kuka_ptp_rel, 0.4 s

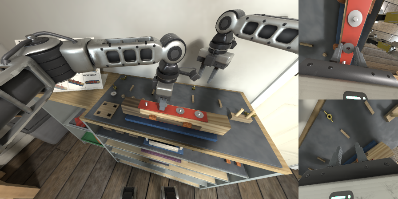R joints 103 43 -98 79 99 -94 -96, 521 -260 162, 0 0 -100, -74 -67 0, 38. L joints 94 5 -89 89 94 -92 -21, 396 -57 123, 0 0 -100, -97 26 0, 33. Torso joints 405. Base. Head 0 45. Camera 121 0 421, 71 0 -71, 0 -100 0

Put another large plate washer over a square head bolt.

R: PTP_REL {A1 0.03, A2 -0.01, A3 0.00, A4 0.07, A5 0.00, A6 -0.02, A7 0.07}
L: PTP_REL {A1 -1.04, A2 0.39, A3 -0.75, A4 0.80, A5 -1.03, A6 0.89, A7 0.34}
L: GRIP(22.7)
